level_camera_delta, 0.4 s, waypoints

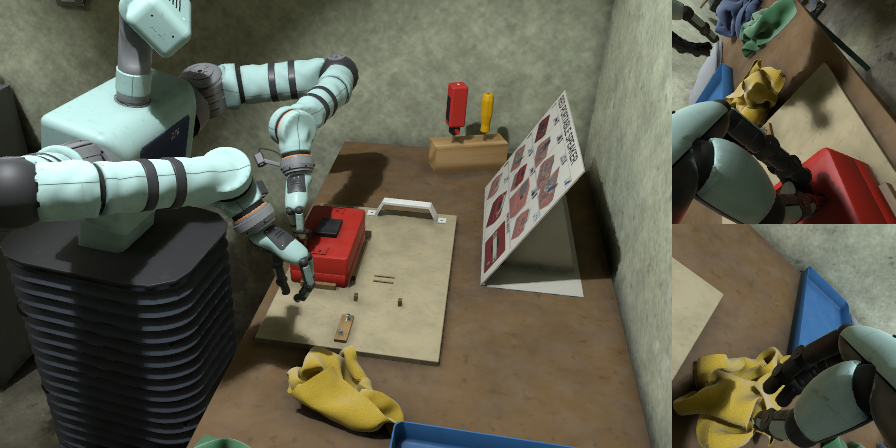R -75 609 839, 0 100 0, 88 0 -48, 12, tips 12 27 105, 20 52 106, 5 51 105. L -75 660 1093, 15 99 -1, -1 1 100, 8, tips 12 -21 104, 20 -37 104, 7 -46 105. Base. Camera 769, -1 50 86, 100 1 0

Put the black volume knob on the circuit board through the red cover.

R500500500500500500499t500500500i500500500m500500500 L498509501500500497492t500488497i500500500m498510494 B500500500
